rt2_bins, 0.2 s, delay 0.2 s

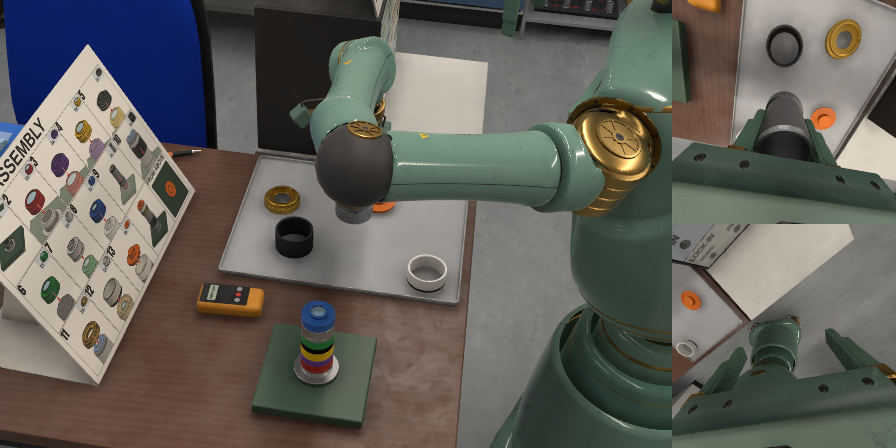R 380 -158 263, 0 0 -100, 0 -100 0, 110. L 455 231 125, 0 0 -100, 43 -90 0, 51. Base. Camera -87 1172 1032, 39 -63 -67, -84 -54 3

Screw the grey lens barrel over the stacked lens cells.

0 128 128 128 128 128 128 0 124 137 154 128 128 138 150 128 128 128
